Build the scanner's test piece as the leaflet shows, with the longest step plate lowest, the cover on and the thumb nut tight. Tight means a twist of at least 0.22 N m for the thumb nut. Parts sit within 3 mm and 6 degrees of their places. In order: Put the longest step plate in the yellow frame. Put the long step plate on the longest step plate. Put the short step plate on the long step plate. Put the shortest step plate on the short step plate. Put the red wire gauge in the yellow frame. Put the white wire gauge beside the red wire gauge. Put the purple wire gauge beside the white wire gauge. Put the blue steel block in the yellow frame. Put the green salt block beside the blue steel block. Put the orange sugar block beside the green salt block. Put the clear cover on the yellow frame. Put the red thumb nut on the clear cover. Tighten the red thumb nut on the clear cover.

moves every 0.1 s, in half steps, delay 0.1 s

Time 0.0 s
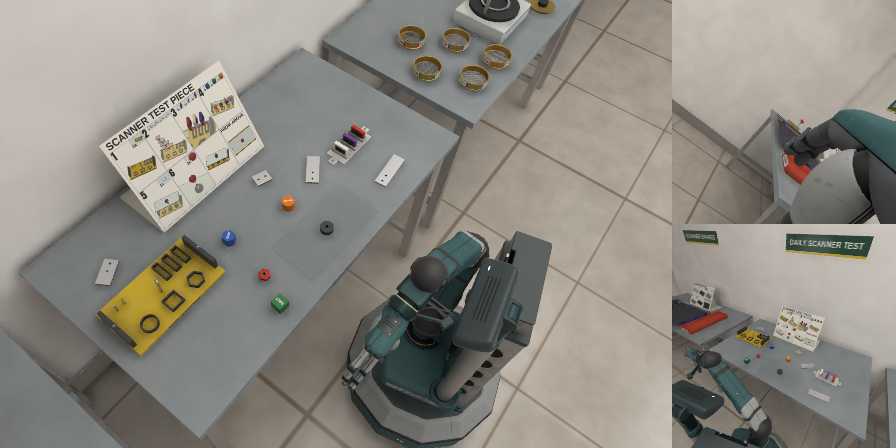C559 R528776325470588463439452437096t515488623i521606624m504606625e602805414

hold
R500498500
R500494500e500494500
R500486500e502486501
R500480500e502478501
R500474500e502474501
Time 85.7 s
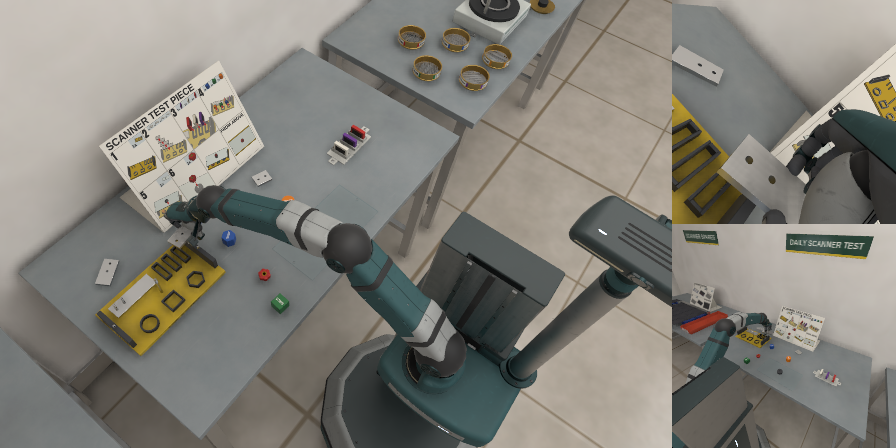C559 R412808422500600500413500549022t516521607i517572608m506545564e516731372

B562500501
B559500501
B556500501
B553500500
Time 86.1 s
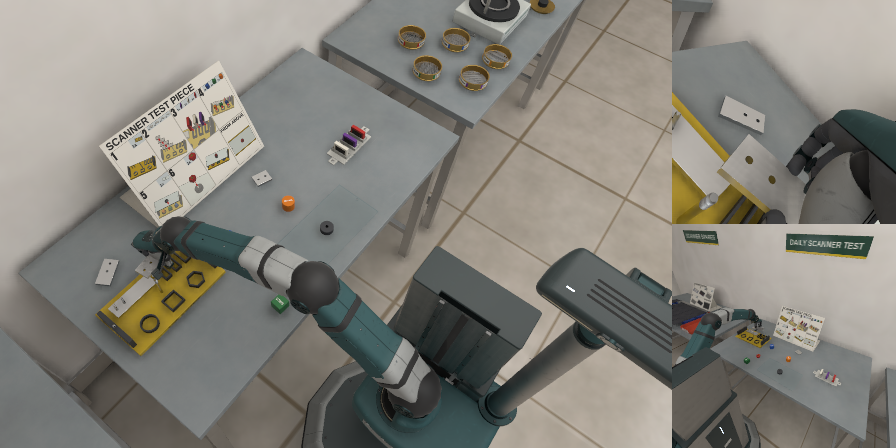C559 R396808400500600500413500549022t516521607i517572608m506545564e500731350

B549500500
B546500500
B542500501
B538500501
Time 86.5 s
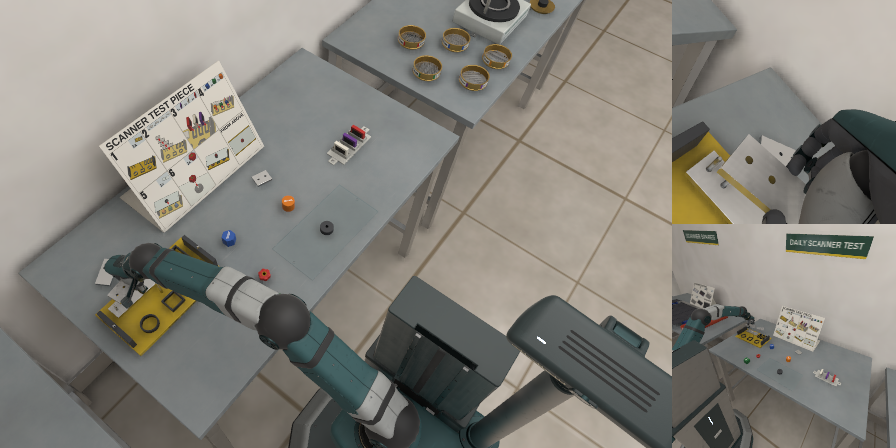C559 R384808384500600500413500549022t516521607i517572608m506545564e487731333

B534500501
Rt501503499i501495498 B530500500
B526500500
B521500500
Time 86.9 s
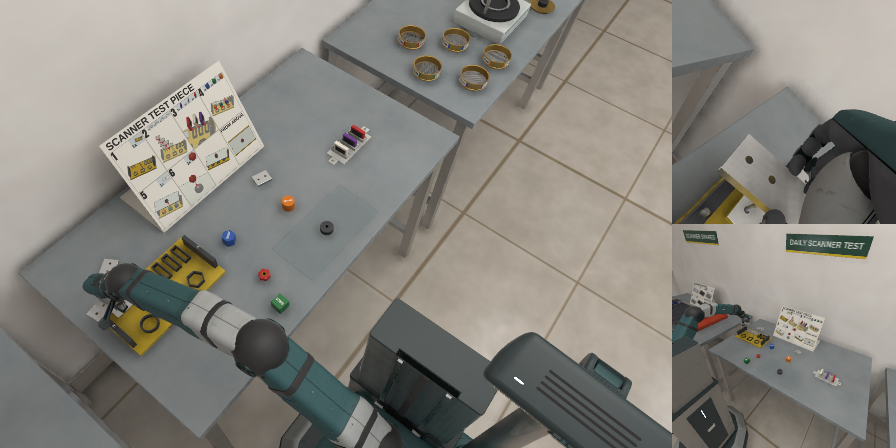C559 R375808372500600500413500549022t516521607i517572607m506545564e477731321

B517500500
B513500500
B509500500
hold
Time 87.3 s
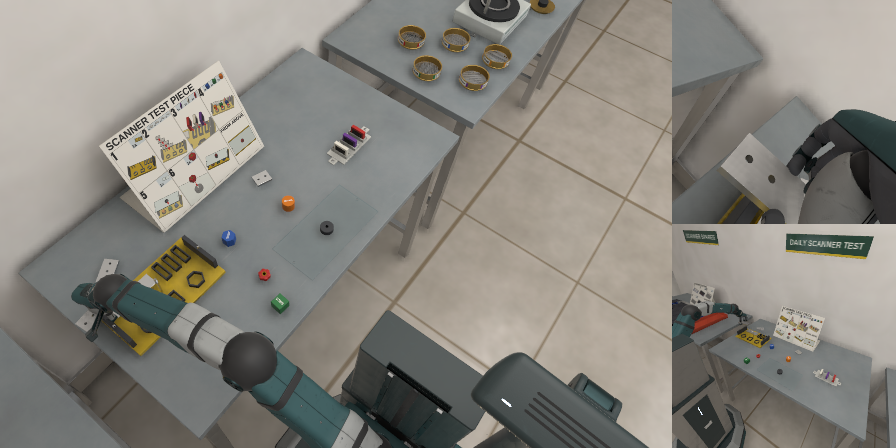C559 R371808366500600500413500549022t517521607i517572607m506545564e473731315

hold
hold
hold
hold
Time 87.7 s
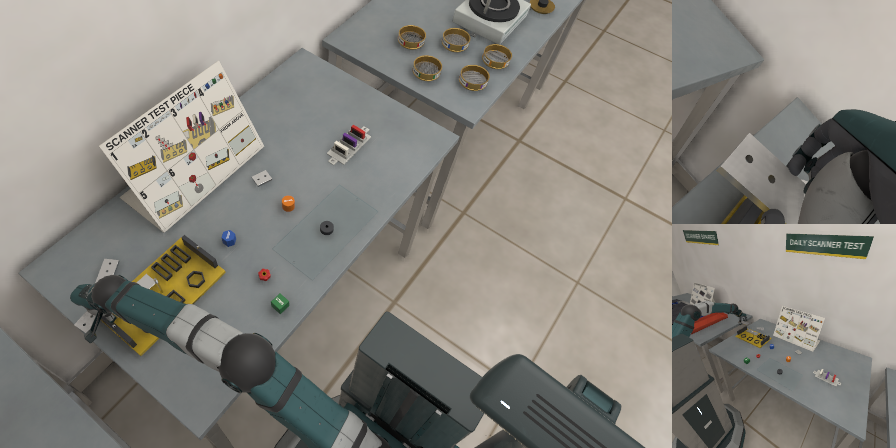C559 R371808366500600500413500549022t517521607i517572607m506545564e472731314

hold
R502500504
R502500507
R505504512500502500500
R510506516500504500500
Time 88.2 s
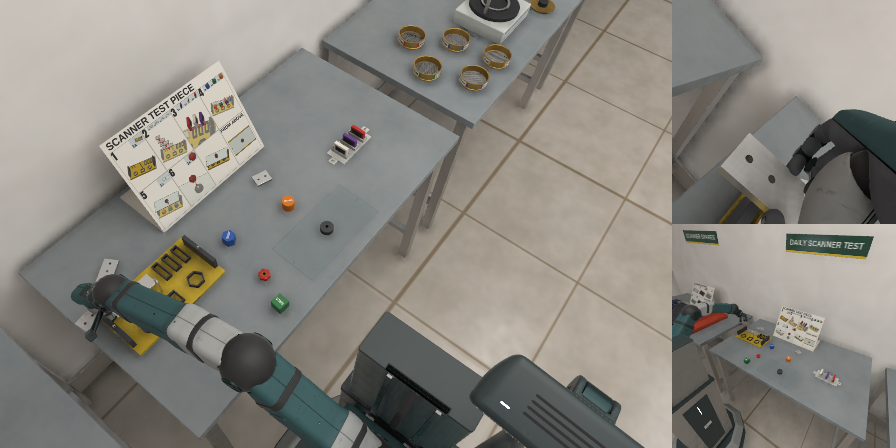C559 R371808367500600500413500549022t517521607i517572607m506545564e472732314

R512510523500504500500
R514512530500506500500
R518518535498506499500
R520520539498506499500
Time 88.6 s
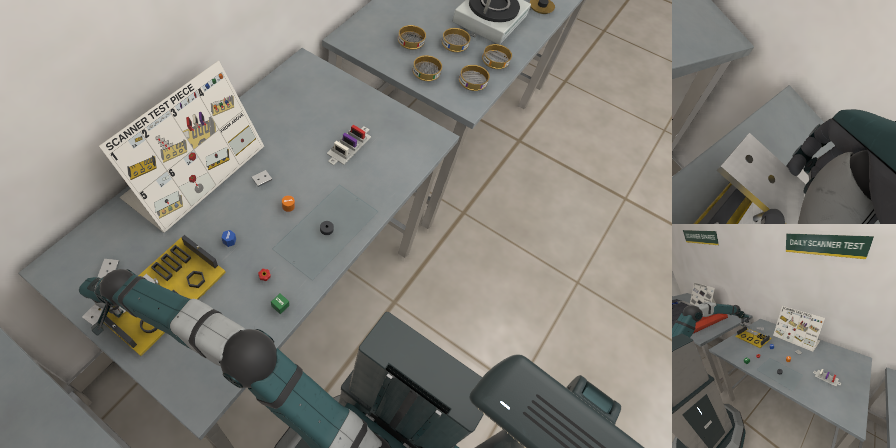C559 R374811372500600500415500552022t517521607i517572607m506545564e473732316

R520520539500506500500
R520522539500508500500
R519522536500506500500
R516520531500506500500
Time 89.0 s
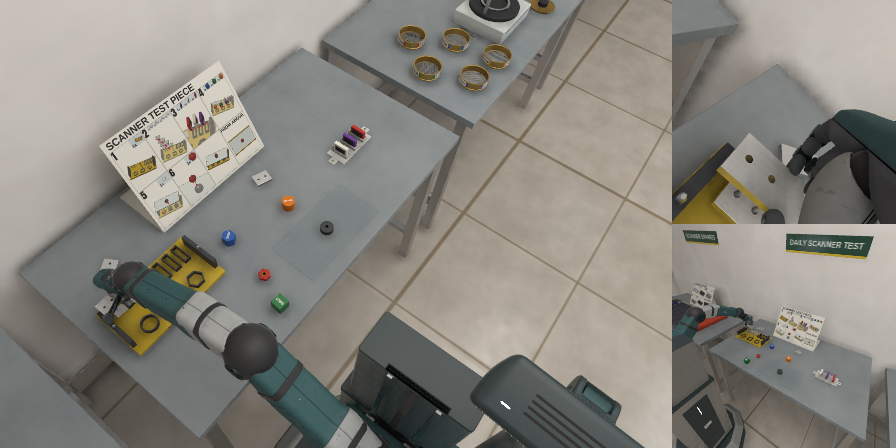C559 R378816381501600499418501557022t517521607i517572607m506545564e473735320

R512516520
R507512511
R503508505
R502504501
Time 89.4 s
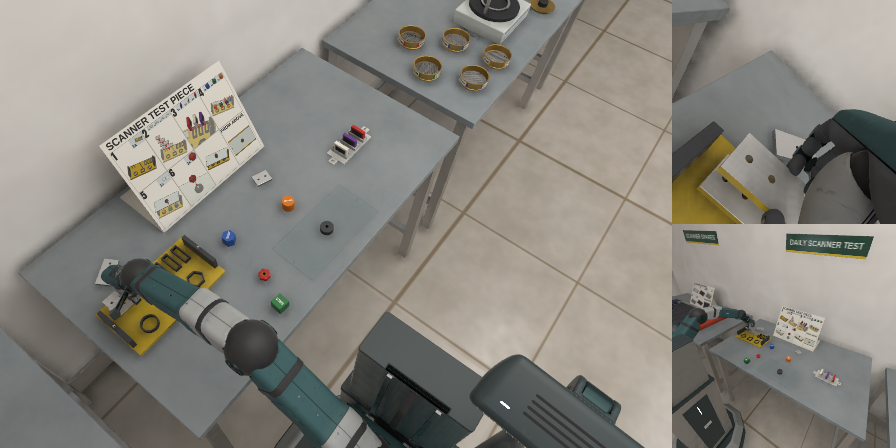C559 R380819384501600499419501558022t517521607i517572607m506545564e473736322

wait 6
R501500498
R501500498498500499500
hold
R500500500500500500500
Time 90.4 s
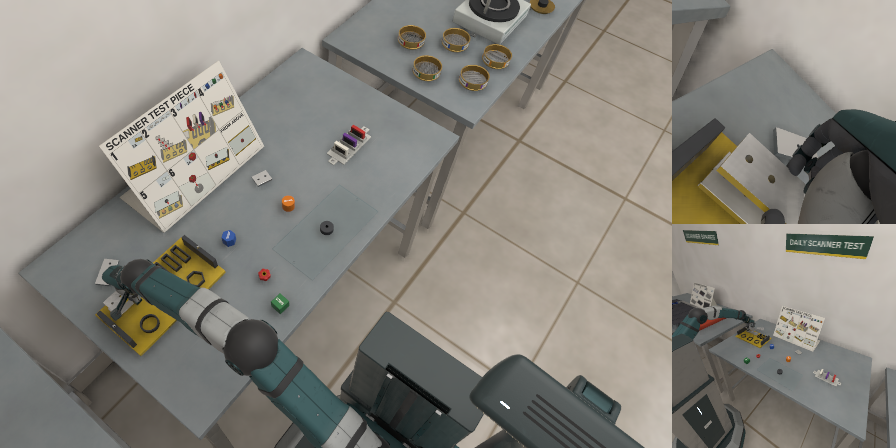C559 R380819384501600499419502558022t517521607i517572607m506545564e473736322

hold
R498498499
hold
R497502500
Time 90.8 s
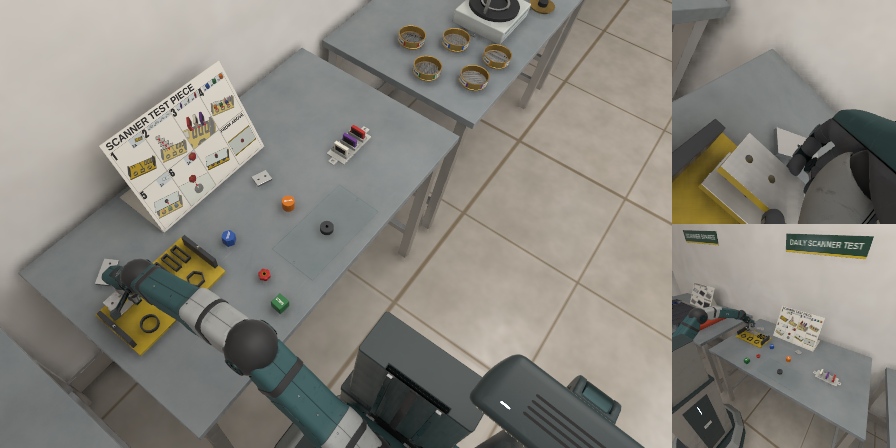C559 R380819384501600499419502558022t517521607i517572607m506545564e473737322

hold
R500502500
R500502500
R500502500
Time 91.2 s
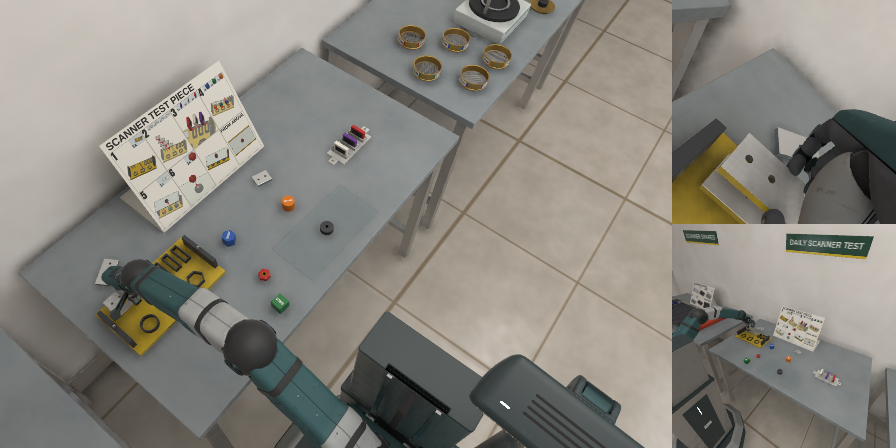C559 R380820384501600499419502558022t517521607i517572607m506545564e472737322

R500502500
R501502498
R501502498
R500504500
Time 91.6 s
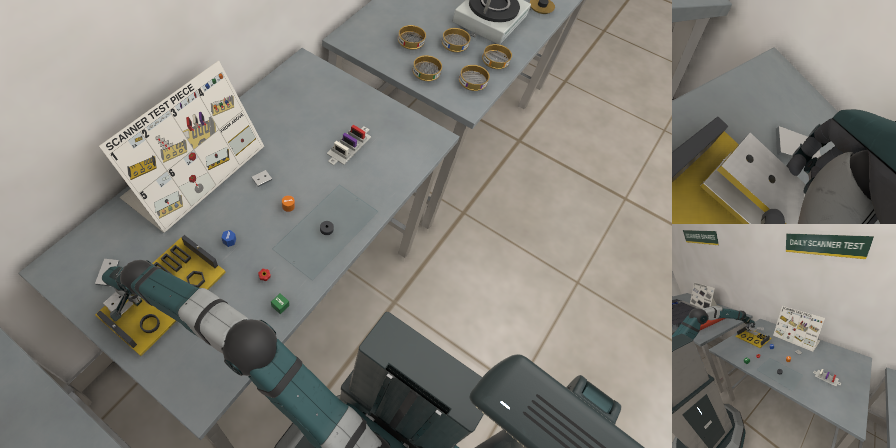C559 R380821384501600499419502558022t517521607i517572607m506545564e472737323

R500506500
R500506500
R501506498
R501508498
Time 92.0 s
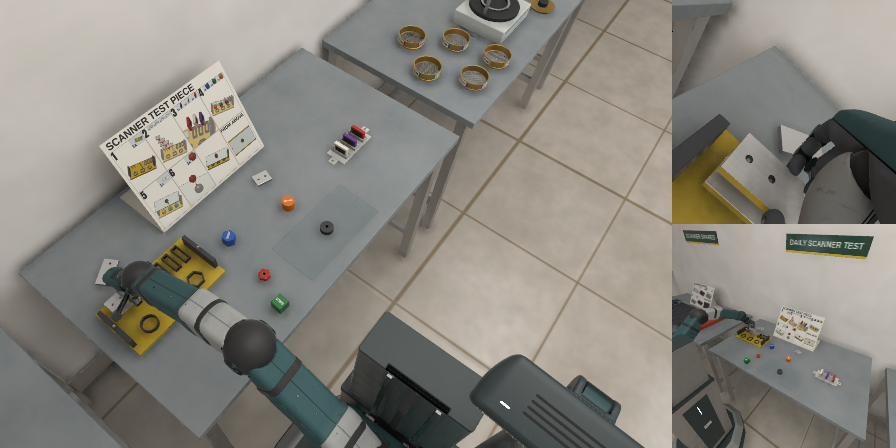C559 R380822384501600499419502558022t517521607i517572607m506545564e472738323

R500510500
R500510500
R500510500
R500510500
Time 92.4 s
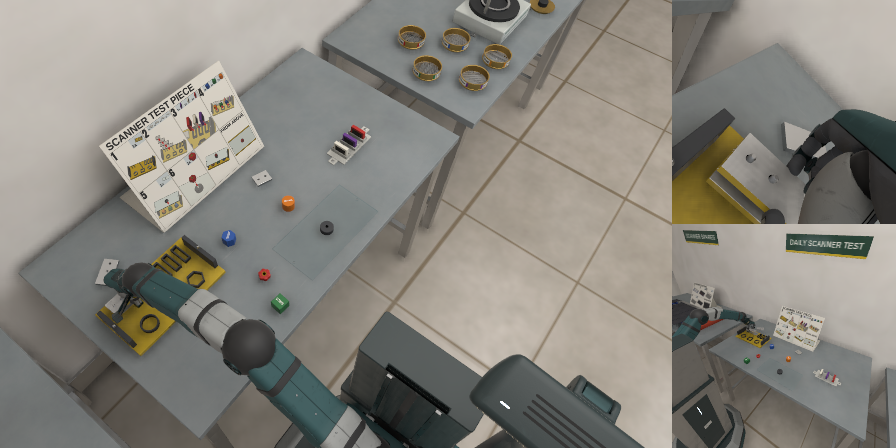C559 R380824384501600499419502558022t517521607i517572607m506545564e472738323

R500510500
R502508501
R503506500
R500504500
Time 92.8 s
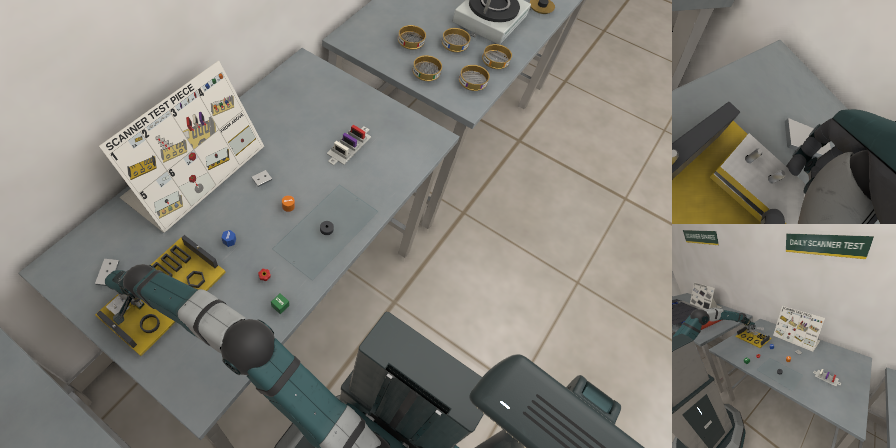C559 R380826384501600499419502558022t517521607i517572607m506545564e471739323

R500502500
R500502500
R500502500
R500502500
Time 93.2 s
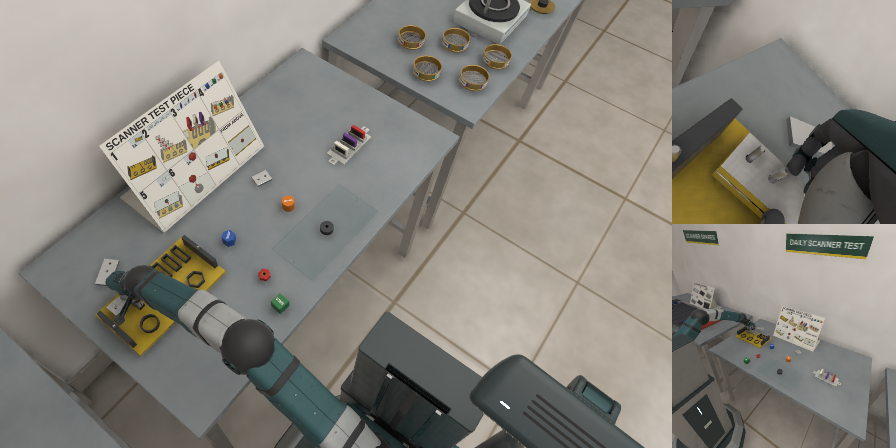C559 R380827384501600499419502558022t517521607i517572607m506545564e471739323

R500502500
R500502500
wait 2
Rt499502500i500498500
Rt500500501i500499500
Rt500498500i500502500
Rt499496500i500504500
Rt499494500i500506500m500499503
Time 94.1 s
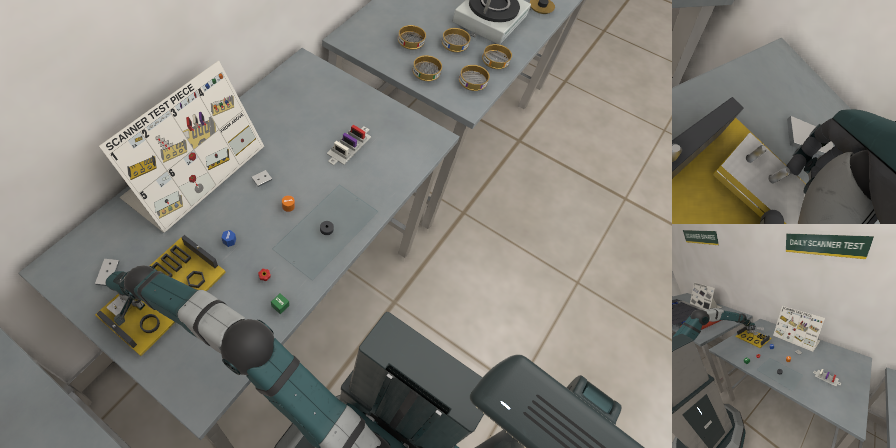C559 R380827384501600499419502558024t517520607i517572607m506545564e471740324

Ri499505500m500499505
Rt500498500m500500506
Rm500500506
Rm500500505
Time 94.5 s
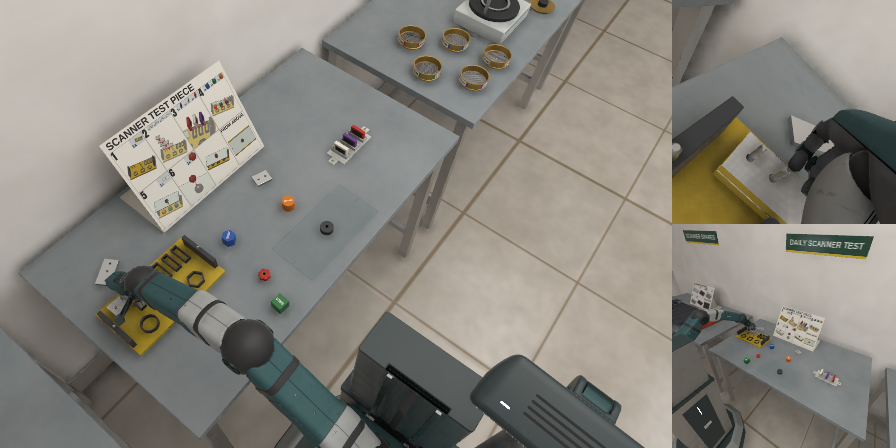C559 R380828384501600499419502558031t516515607i516578607m506544568e471740324

Rm500499504
R500498500
hold
R500492500m500500501
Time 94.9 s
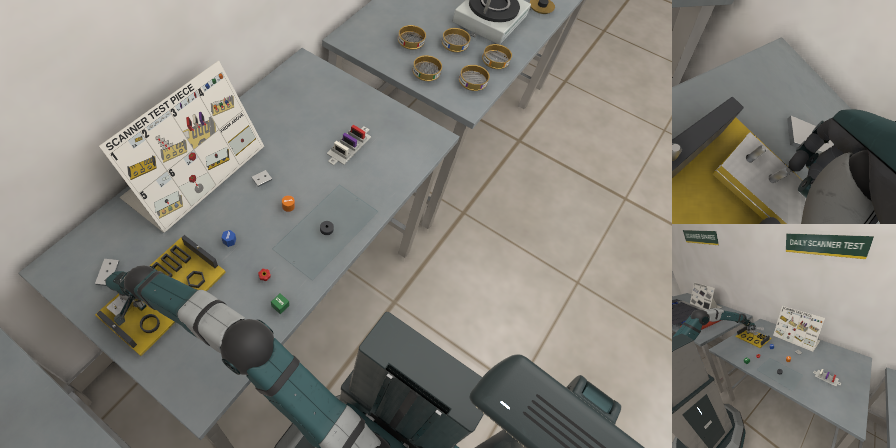C559 R380827384501600499419502558031t516515607i516579607m506543574e471740324

R500484500
R501468498
R501450498
R501432498
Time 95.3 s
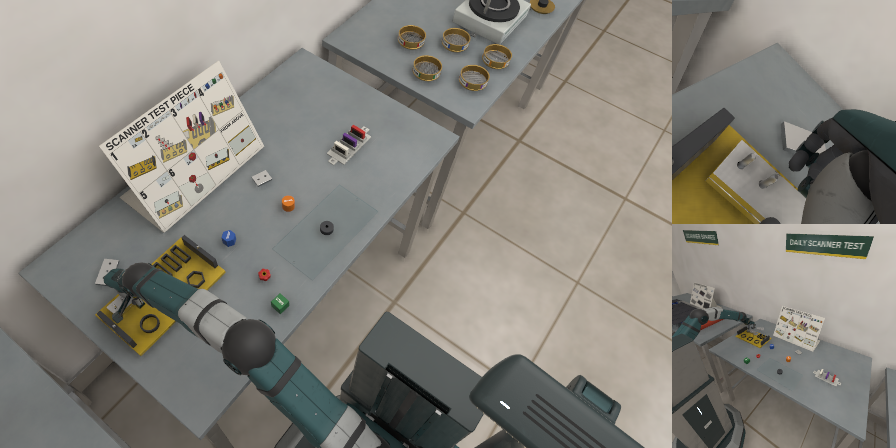C559 R380822384501600499419502558031t516515607i516579607m506543574e472738323

R503418500502500501500
R521430486
R551460467
R575484453
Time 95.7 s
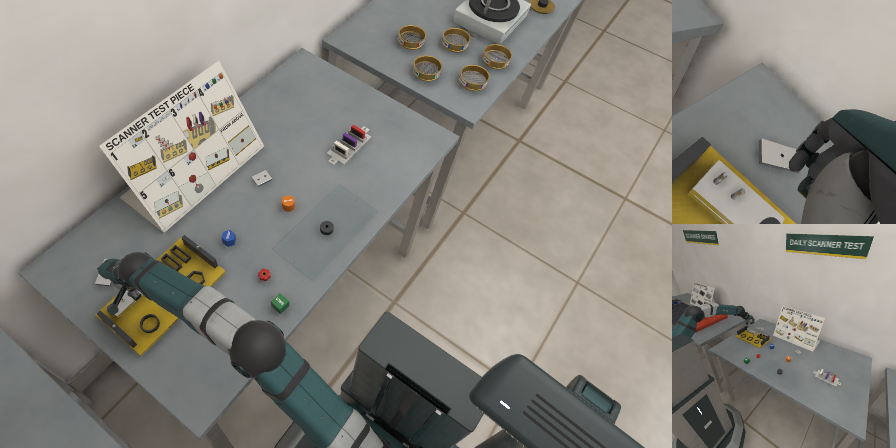C559 R383808382500600500419500558031t516515607i516579607m506543574e476731320

R586494446500502500500
R590498444
R590498444
R590496447
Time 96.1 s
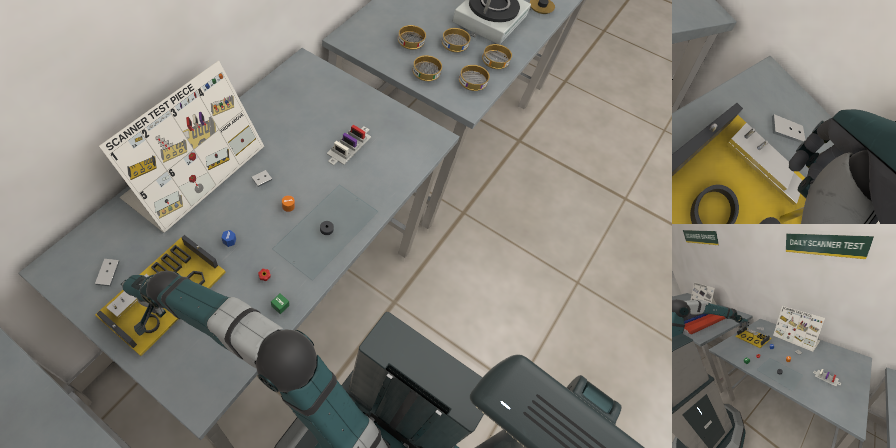C559 R401806370499600500419499559031t516515607i516579607m506543574e490717311

R589496449498502499500
R587498447
R584498445
R577500450
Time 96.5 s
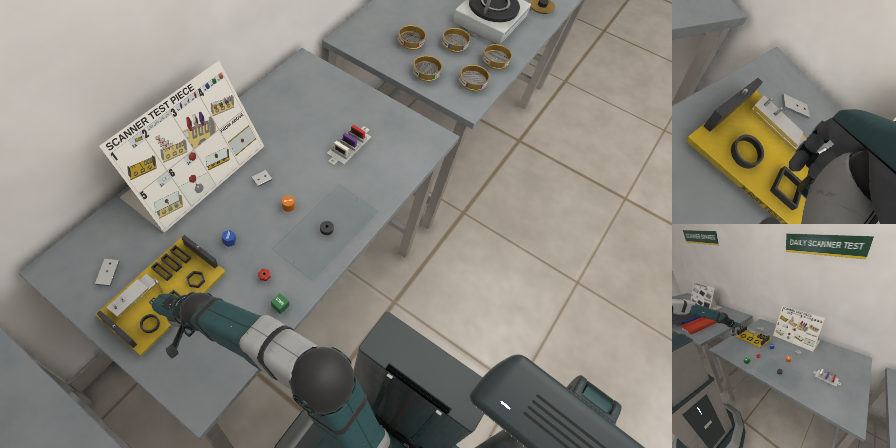C559 R420806359499600500420499560031t516515607i516579607m506543574e504708300

R565500458498502499500
R548500470
R532500480
R517500488
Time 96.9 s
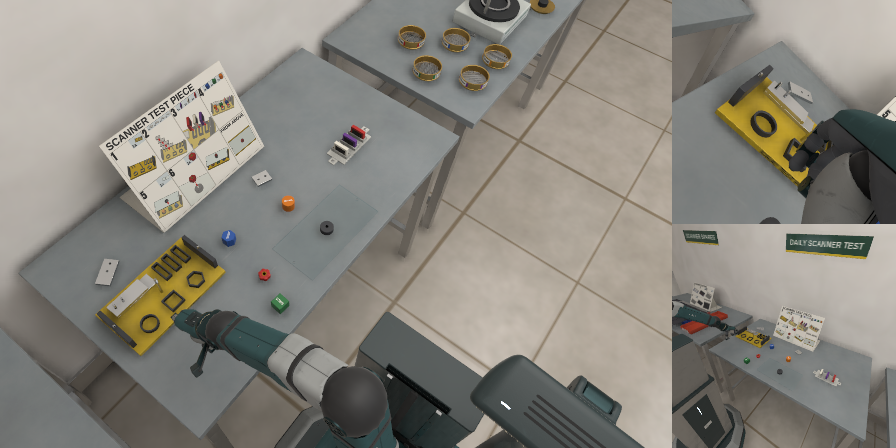C559 R433805351499600500421499561031t516515607i516579607m506543574e516704292

hold
hold
R500500500
hold
R500496500
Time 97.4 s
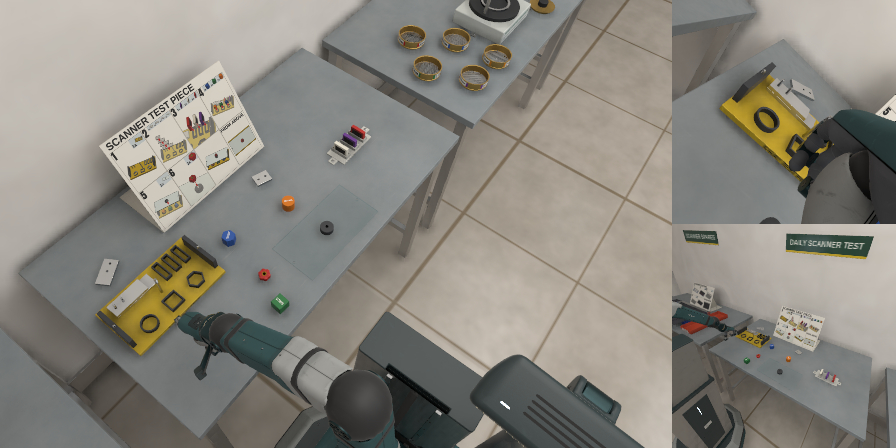C559 R434805349500600500421500561031t516515607i516579607m506543574e518704290

R500484500e500484500
R500466500e499466502
R500454500e500456500
R500448500e504456498
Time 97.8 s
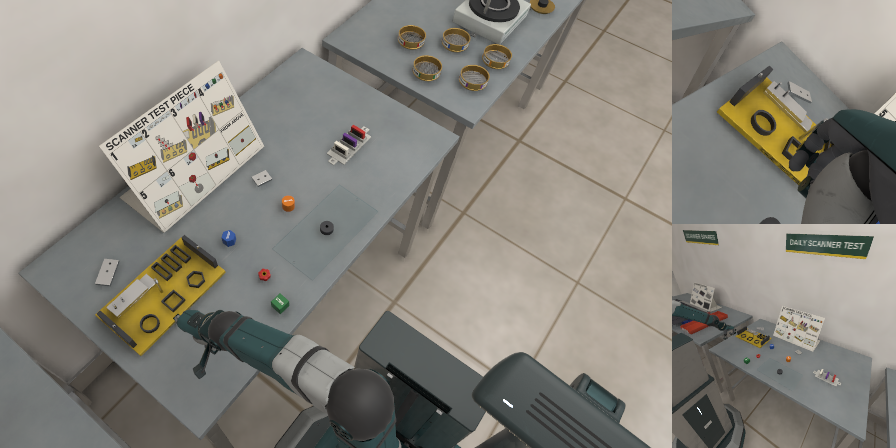C559 R434802349500600500421500561031t516515607i516579607m506543574e518700290

R500450500e503458497
R500456500e500458500
R499458502e499458502
R500462500e497458503
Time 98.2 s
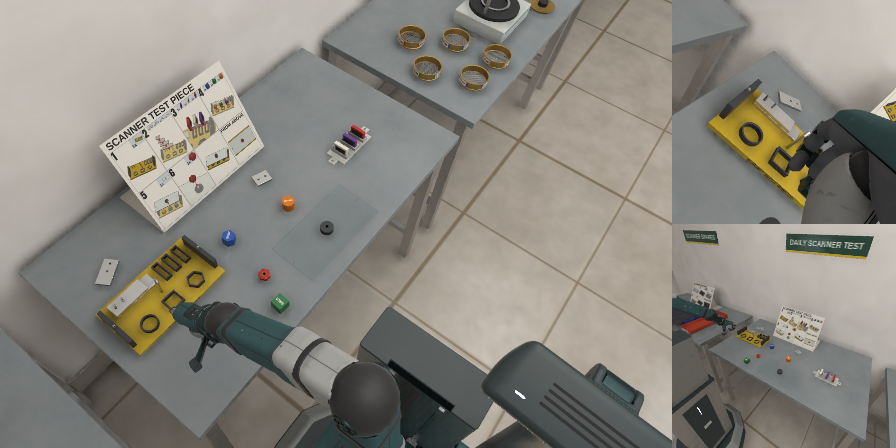C559 R434791349500600500421500561031t516515607i516579607m506543574e519691290

R500474500e493462505
hold
hold
hold
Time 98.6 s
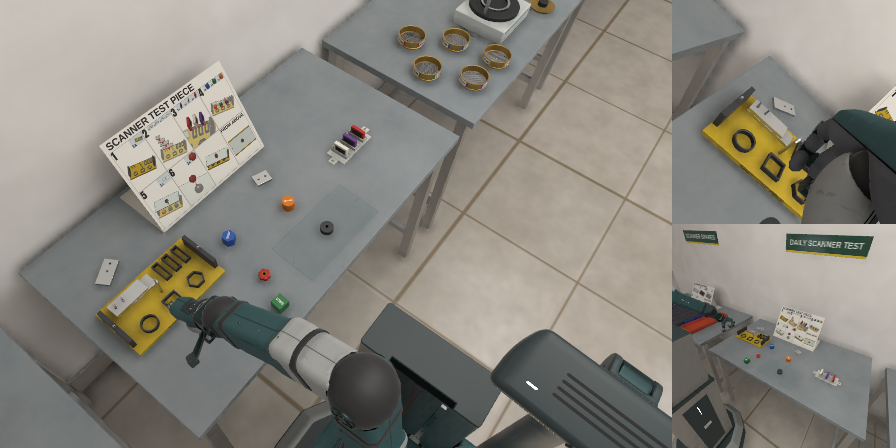C559 R434785350500600500421500561031t516515607i516579607m506543574e518684291

hold
hold
B499500500
B494500500
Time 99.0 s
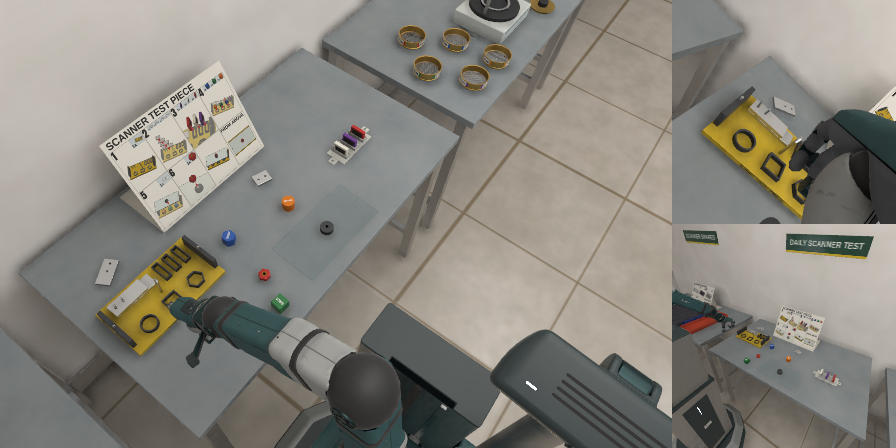C559 R434786350500600500421500561031t516515607i516579607m506543574e518684291

B486500500
B477500500
B468500500
B460500501
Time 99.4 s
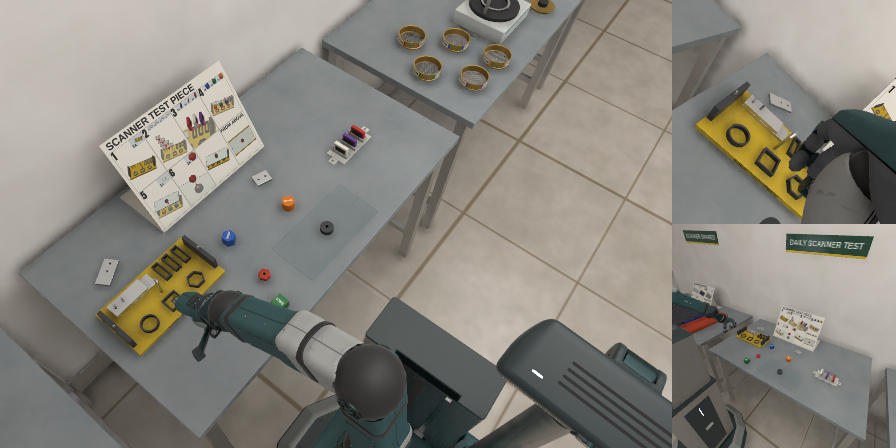C559 R437786354500600500421500561031t516515607i516579607m506543574e521684295

B452500501
B446500500
B440500500
B436500501
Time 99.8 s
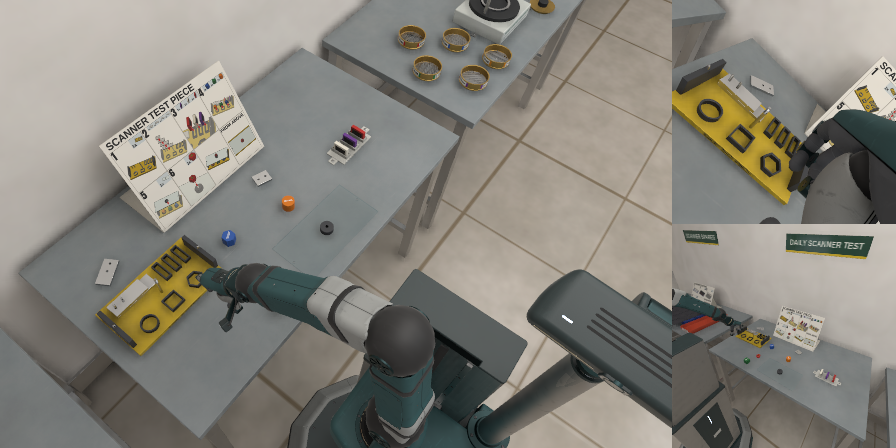C559 R449786370500600500420500561031t516515607i516579607m506543574e533684311

B432500501
B430500500
B430500500
B430500501
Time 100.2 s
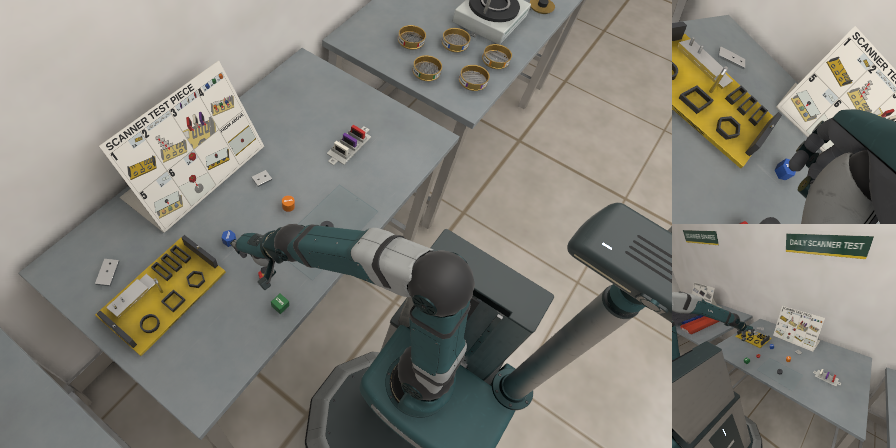C559 R466786393500600500420500560031t516515607i516579607m506543574e550684334

B431500501
B433500501
B437500500
B443500500
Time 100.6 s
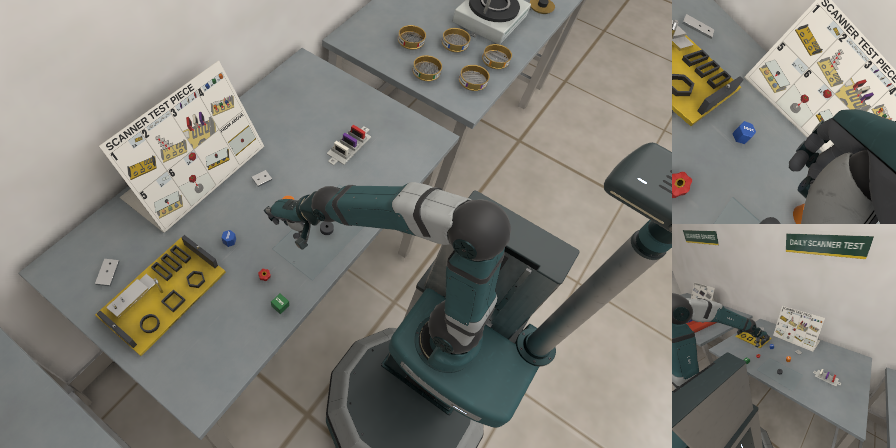C559 R484786417500600500420500560031t516515607i516579607m506543574e568684358

B449500500
B455500501
B462500501
B471500500
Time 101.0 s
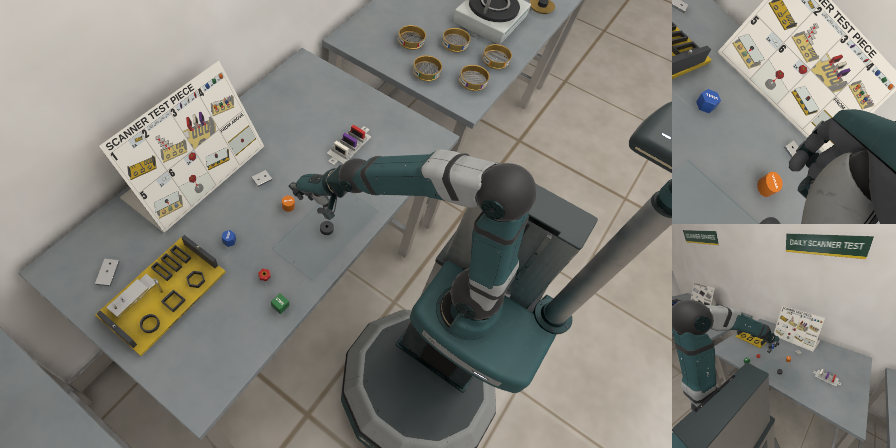C559 R497786435500600500420500560031t516515607i516579607m506543574e581684376

B480500500
B489500500
B496500498
B500500492
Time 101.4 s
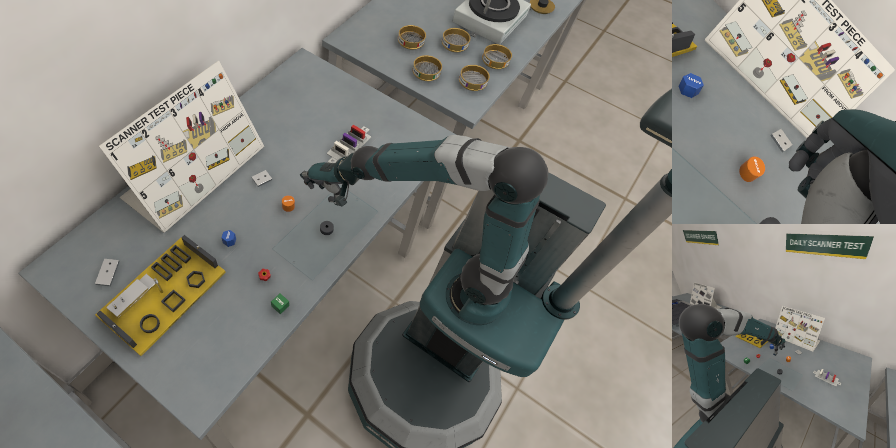C559 R503786442500600500420500560031t516515607i516579607m506543574e587684384

B501500483
B500500472
R502500501 B500500463
B500500454
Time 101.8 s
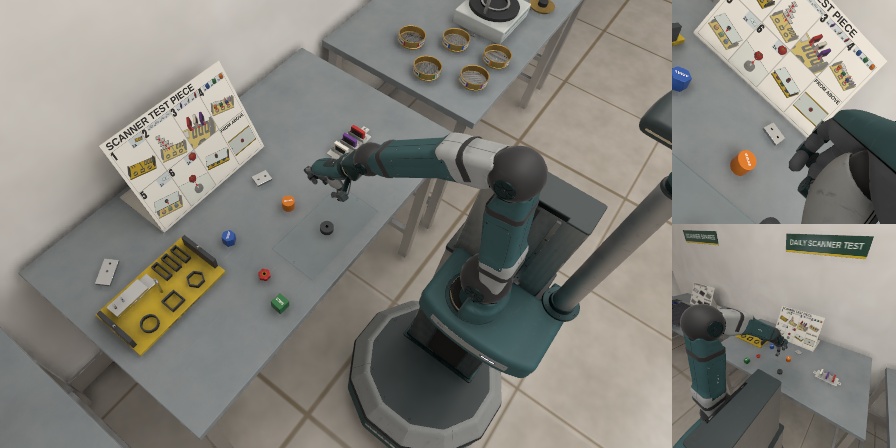C559 R506786447500600500423500564031t516515607i516579607m506543574e587684385

B500500446
R502500501 B500500439
B500500433
R500500500500500500500 B500500428
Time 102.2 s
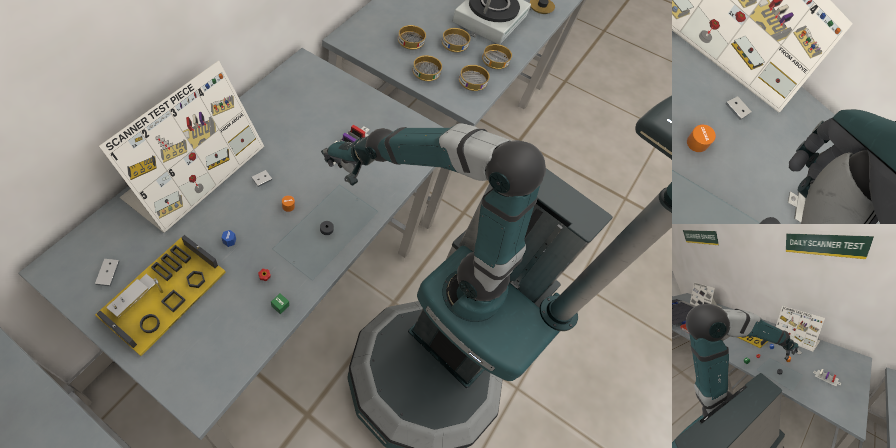C559 R516786462500600500434500575031t516515607i516579607m506543574e586684388

B500500424
B500500421
R502500501 B500500419
B500500419
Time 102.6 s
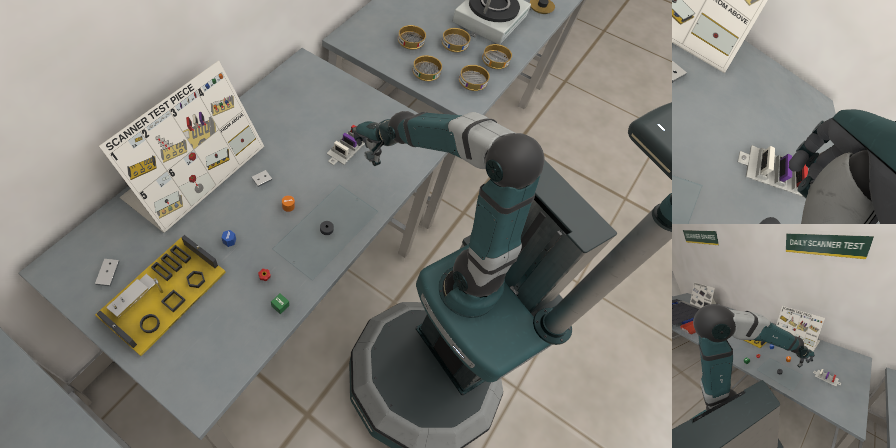C559 R535786480500600500453500588031t516515607i516579607m506543574e587684392

B500500419
B500500420
B500500423
B500500428
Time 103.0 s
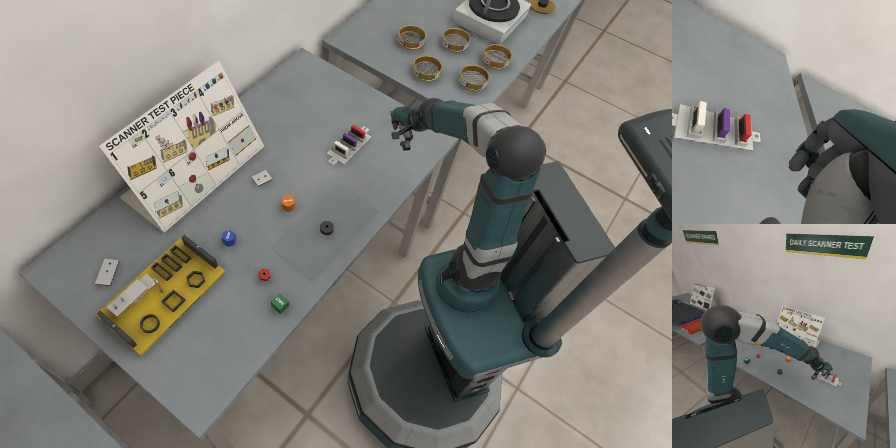C559 R560786495500600500475500597031t516515607i516579607m506543574e588684397

B500500433
B500500439
R500498500 B500500446
B500500454
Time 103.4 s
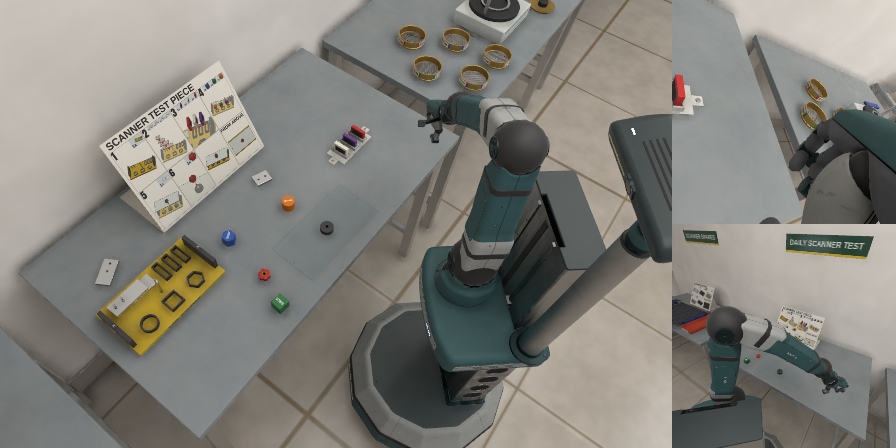C559 R582786502500600500495500600031t516515607i516579607m506543574e590684400

R500500500 B500500462
B500500471
R498500499 B500500481
B500500491
